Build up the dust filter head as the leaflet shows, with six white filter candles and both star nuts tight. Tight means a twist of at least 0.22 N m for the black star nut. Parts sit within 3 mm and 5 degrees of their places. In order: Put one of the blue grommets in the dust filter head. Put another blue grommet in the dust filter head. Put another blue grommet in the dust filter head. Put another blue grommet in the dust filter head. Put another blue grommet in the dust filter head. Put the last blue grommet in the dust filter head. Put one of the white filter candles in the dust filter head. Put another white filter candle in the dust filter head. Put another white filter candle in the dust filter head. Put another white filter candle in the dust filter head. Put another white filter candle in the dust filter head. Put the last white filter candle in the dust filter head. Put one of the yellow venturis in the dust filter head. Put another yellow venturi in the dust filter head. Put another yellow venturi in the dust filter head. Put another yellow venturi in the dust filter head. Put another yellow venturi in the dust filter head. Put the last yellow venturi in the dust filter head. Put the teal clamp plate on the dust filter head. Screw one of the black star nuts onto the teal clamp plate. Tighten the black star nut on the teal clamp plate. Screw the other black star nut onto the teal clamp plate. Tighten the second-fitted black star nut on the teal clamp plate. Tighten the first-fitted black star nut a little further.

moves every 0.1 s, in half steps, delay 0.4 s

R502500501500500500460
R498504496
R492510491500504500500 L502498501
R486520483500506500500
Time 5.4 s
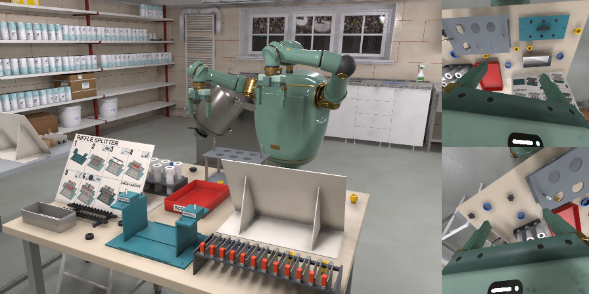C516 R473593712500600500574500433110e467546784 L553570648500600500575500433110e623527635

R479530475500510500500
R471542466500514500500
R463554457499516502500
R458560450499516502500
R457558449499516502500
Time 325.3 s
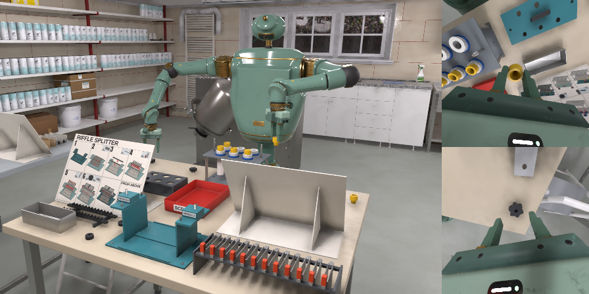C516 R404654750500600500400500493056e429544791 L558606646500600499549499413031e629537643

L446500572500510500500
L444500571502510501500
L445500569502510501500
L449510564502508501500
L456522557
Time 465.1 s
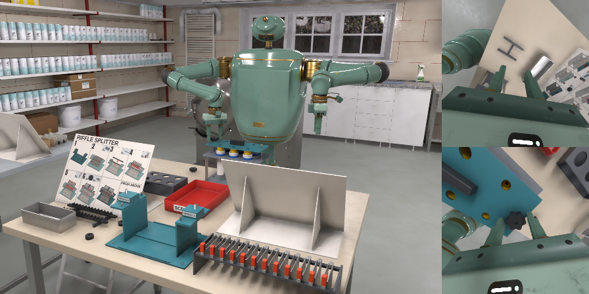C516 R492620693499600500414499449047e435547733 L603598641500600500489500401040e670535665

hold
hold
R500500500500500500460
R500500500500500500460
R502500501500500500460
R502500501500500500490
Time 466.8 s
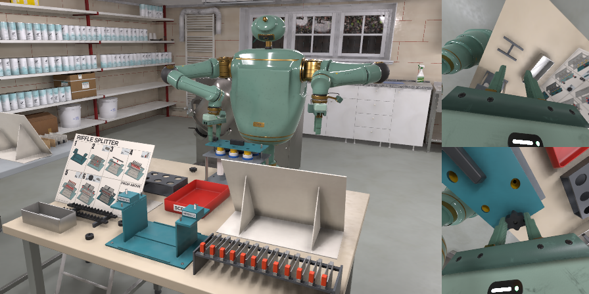C516 R492620693499600500424499435036e435545732 L603598641500600500489500401040e670535665

R500500500500514500500
R500500500500514500500
R500500500500514500500
R500500500500514500500
R500500500500514500500
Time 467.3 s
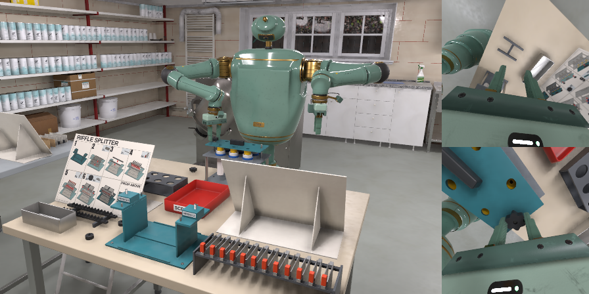C516 R492620693499600500416499445036e435546732 L603598641500600500489500401040e670535665

R500500500500514500500
R499500502500514500500
R499500502500514500500
R500500500500514500500
R500500500500514500500
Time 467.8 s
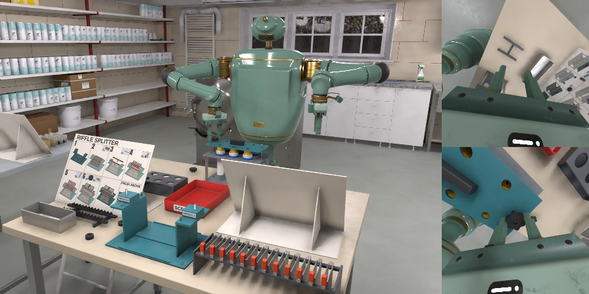C516 R492620693499600500410499457036e435547733 L603598641500600500489500401040e670535665

R500500500498512499500
R500500500498512499500
R500500500500514500500
R500500500500514500500
R500500500500514500500
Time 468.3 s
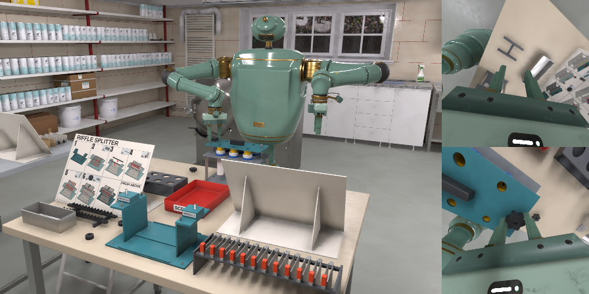C516 R492620693499600500405499469036e435548733 L603598641500600500489500401040e670535665

R500500500499514502500
R500498500499514502500
R500498500500514500500e500496500
R500498500499512502500
R500498500499512502500
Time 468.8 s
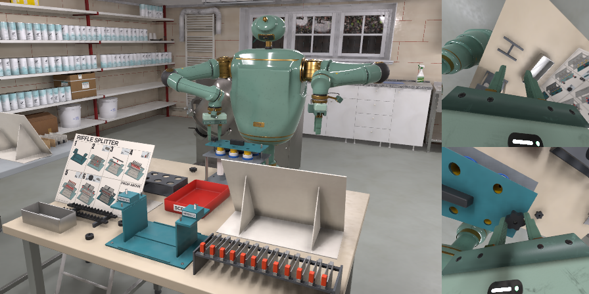C516 R492620693499600500402499482036e435550734 L603598641500600500489500401040e670535665

R500498500499514502500
R500498500499514502500
R500498500499514502500
R500498500499514502500
R500500500499514502500
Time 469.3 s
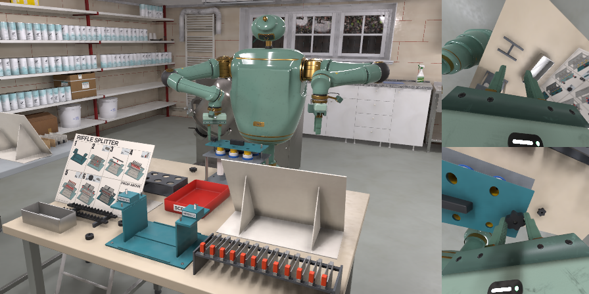C516 R492620693499600500400499494036e435550734 L603598641500600500489500401040e670535665

R500500500499514502500
R500500500499512502500
R500500500499512502500
R500500500499514502500
R500500500499514502500
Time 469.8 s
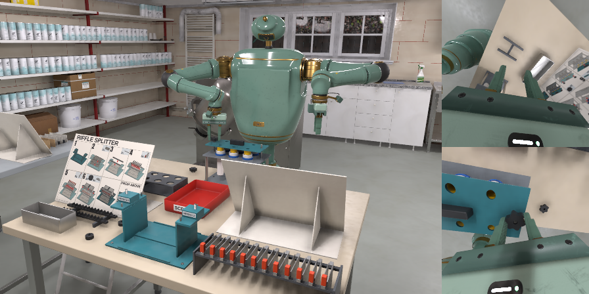C516 R492620693499600500400499508036e435551734 L603598641500600500489500401040e670535665

R500500500499514502500
R500500500499514502500
R500500500499514502500
R500500500499512502500
R500500500499512502500
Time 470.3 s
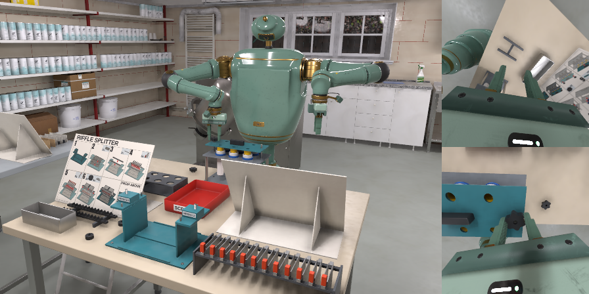C516 R492620693499600500402499521036e435552735 L603598641500600500489500401040e670535665

R500500500499514502500
R500500500499514502500
R500500500499514502500
R499500502499514502500
R499500502499514502500
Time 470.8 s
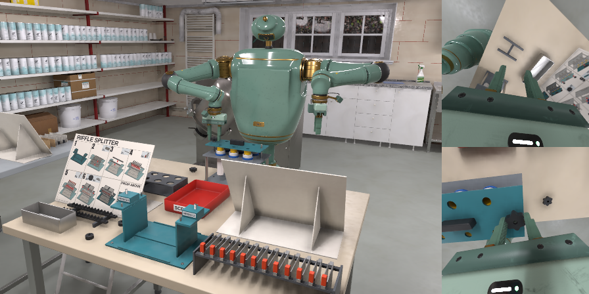C516 R492620693499600500406499533036e435553735 L603598641500600500489500401040e670535665

R499500502499514502500
R499500502499512502500
R499500502499512502500
hold
hold
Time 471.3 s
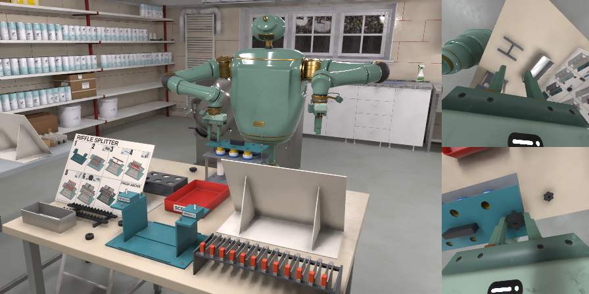C516 R492620693499600500411499546036e435554736 L603598640500600500489500401040e670535665

R499500502500506500500
R500500500500512500500
R500500500500514500500
R500500500500514500500
R500500500500514500500
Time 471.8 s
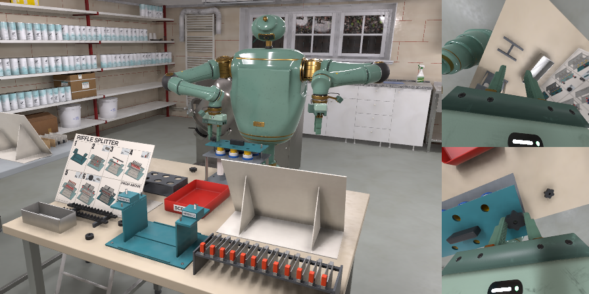C516 R492620693499600500415499552036e435555736 L603598640500600500489500401040e670535665

R499500502500514500500
R499500502500514500500
R499500502500514500500
R499500502500514500500
R499500502499514502500
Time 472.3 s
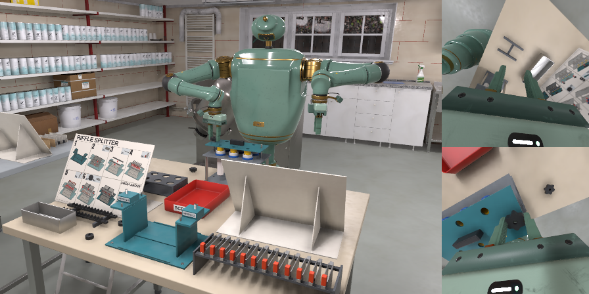C516 R492620693499600500422499563036e435556736 L603598641500600500489500401040e670535665

R499500502499512502500
R499500502500512500500
R499500502500514500500
R500500500500514500500
R500500500500514500500
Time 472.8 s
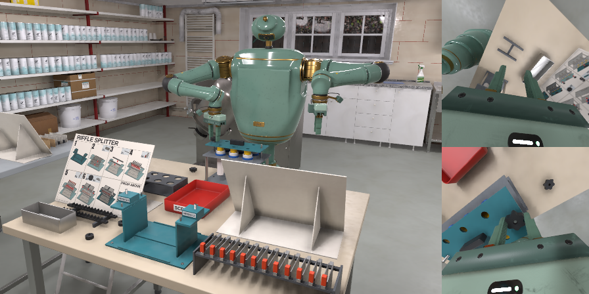C516 R492620693499600500431499573036e435557736 L603598640500600500489500401040e670535665

R500500500500514500500
R500500500500514500500
R499500502500514500500
R499500502500512500500
R499498502500512500500
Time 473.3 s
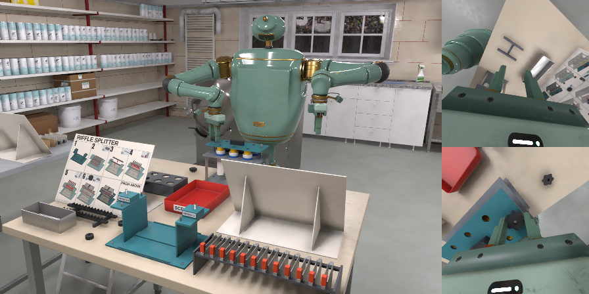C516 R492620693499600500441499581036e435558737 L603598641500600500489500401040e670535665

R499498502500514500500
R499498502500514500500
R499498502499514502500
R499498502499514502500
R499498502498514499500
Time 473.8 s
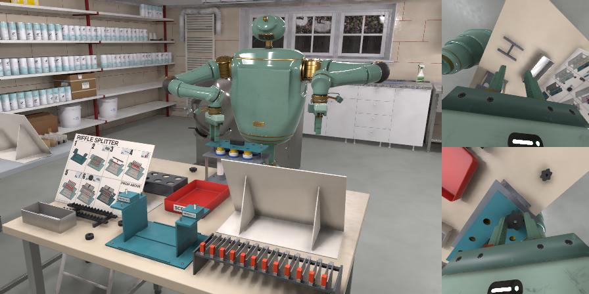C516 R492620693499600500452499588036e436559737 L603598640500600500489500401040e670535665

R499498502498514499500
R499498502499514502500
R500498500499514502500
R500498500498514499500
R500498500498512499500
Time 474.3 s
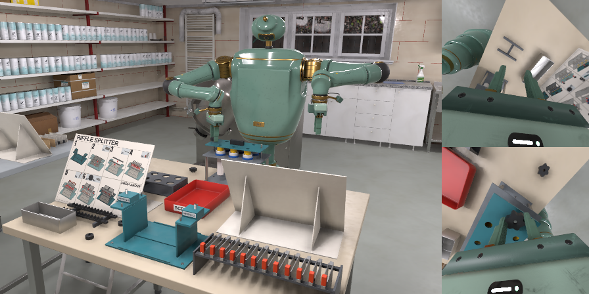C516 R492620693499600500464499593036e436560738 L603598640500600500489500401040e670535665

R500498500499512502500
R500498500499514502500
R500498500498514499500
R500498500498514499500
R499500502499514502500
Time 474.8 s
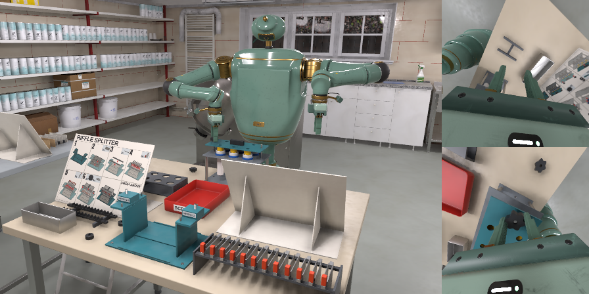C516 R492620693499600500476500597036e436561738 L603598640500600500489500401040e670535665

R499500502499512502500
R499500502498514499500
R499500502498514499500
R499500502499514502500
R499498502499514502500
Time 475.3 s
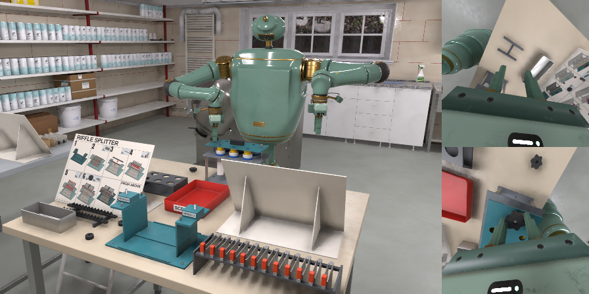C516 R492620693499600500490500599036e436562738 L603598641500600500489500401040e670535665

R499498502499514502500
R499498502499512502500
R499498502499512502500
R499498502499514502500
R499498502497514500500
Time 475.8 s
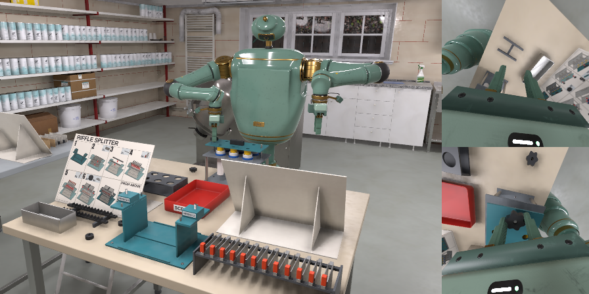C516 R492620693499600500503500600036e436564739 L603598640500600500489500401040e670535665

R500498500497514500500
R499498502499514502500
R499498502499512502500
R499498502499508502500
hold
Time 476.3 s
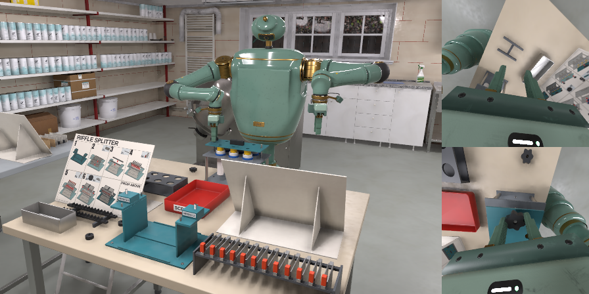C516 R492621693499600500515500599036e437565739 L603598640500600500489500401040e670535665

hold
R499498502499482502500
R499498502499462502500
R499498502499454502500
R499498502500454500500
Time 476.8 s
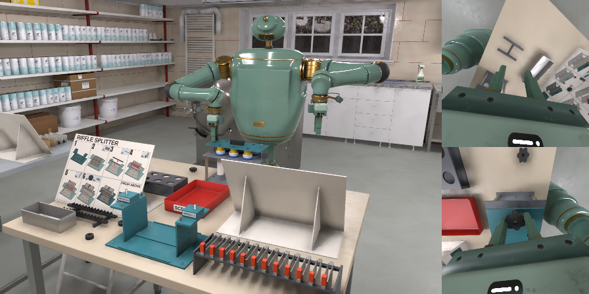C516 R492621693499600500524500597036e437565739 L603598640500600500489500401040e670535665

R499498502500454500500
R499498502500454500500
R499498502500454500500
R499498502500458500500e495480493
R499498502500474500500
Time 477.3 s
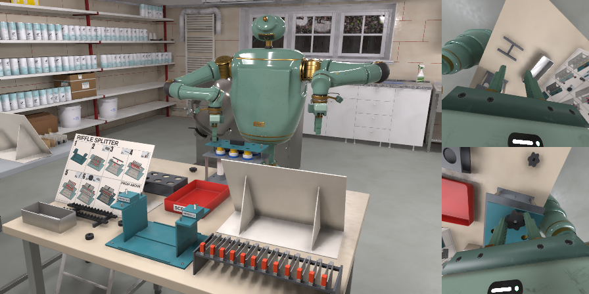C516 R492620693499600500497500600036e436563738 L603598640500600500489500401040e670535665

R499500502500490500500
hold
hold
R499500502500500500514
R499500502500500500512
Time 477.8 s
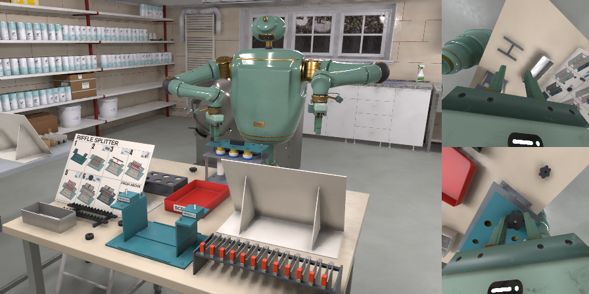C516 R492620693499600500457500590036e435559737 L603598641500600500489500401040e670535665

hold
hold
hold
hold
R500488500
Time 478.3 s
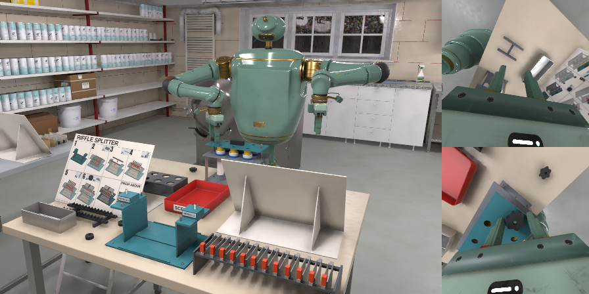C516 R492621693499600500456500590048e435559737 L603598641500600500489500401040e670535665

R500476500
R499462502
R495452503500498500500
R476454519500488500500
R458462535500478500500
R442478545500472500500
R432496550500470500500
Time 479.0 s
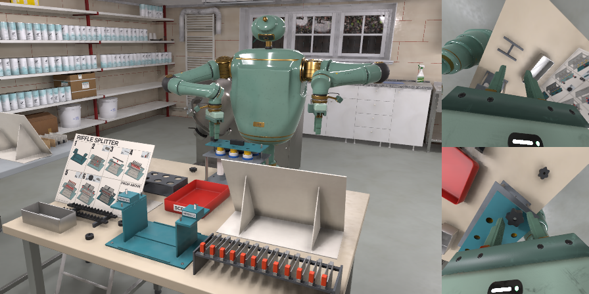C516 R492616693499600500456500590048e435556737 L603598641500600500489500401040e670535665

R431508552502468501500
R434518549502468501500
R442536545500468500500
R453554539500468500500
R468568526502468501500
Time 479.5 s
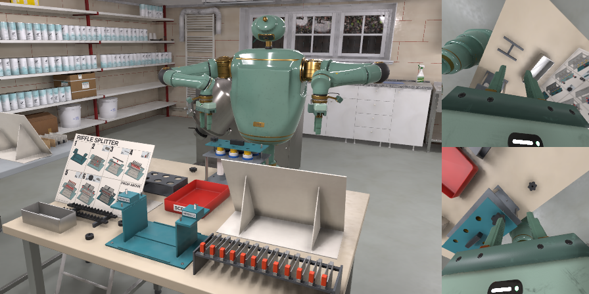C516 R479608702499600499439500579048e428548753 L603598641500600500489500401040e670535665

R481578513502470501500
R492582504500474500500
R497580500500480500500
R500580500
R500580500497498500500
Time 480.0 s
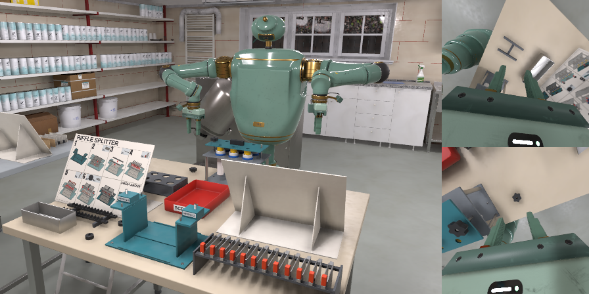C516 R465620713499600500417500556048e426548772 L603597641500600500489500401040e670535665

R502574501e507528479
R503562500e507524479
R503550500500500500500
R502540501
R502528501
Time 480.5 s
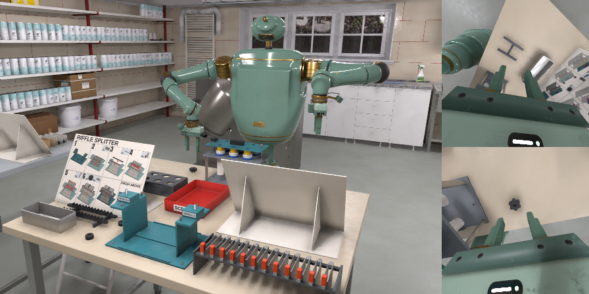C516 R463643714500600500410500543048e428557768 L603598641500600500489500401040e670535665

R500518500
R500508500
hold
hold
hold
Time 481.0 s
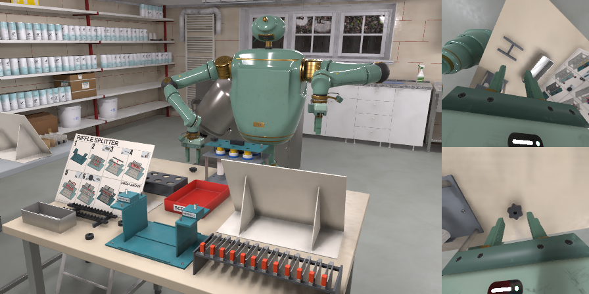C516 R464656714500600500410500543048e430562764 L603598641500600500489500401040e670535665

hold
R500510500
R500522500
R502530501
R502534501
R502528501
R500518503
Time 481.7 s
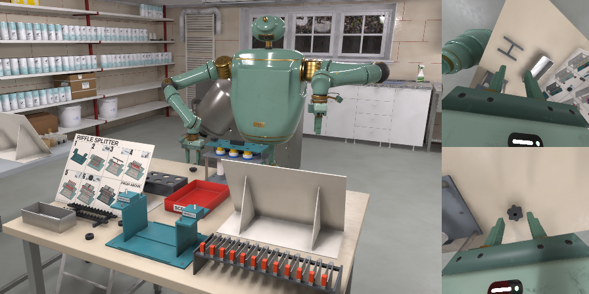C516 R464659714500600500410500543048e430564764 L603598641500600500489500401040e670535665

hold
hold
R500500500
hold
hold
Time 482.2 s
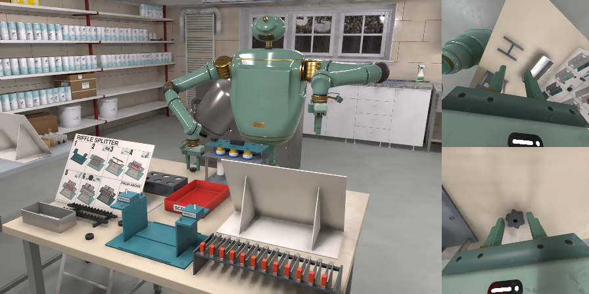C516 R464666714500600500410500543048e432568762 L603598641500600500489500401040e670535665

hold
hold
R500502500
R500504500
R500504500
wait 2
R500500500500500500493
hold
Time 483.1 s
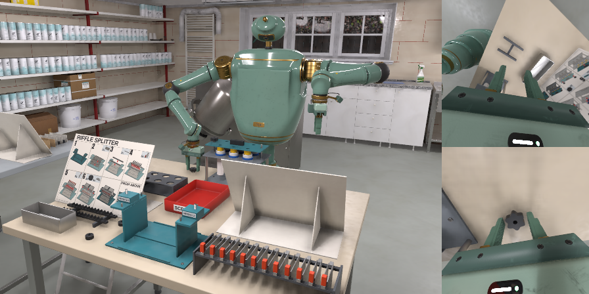C516 R464667714500600500410500543048e432568762 L603598641500600500489500401040e670535665

R500500503498500499493
hold
R500500500500500500493
hold
hold
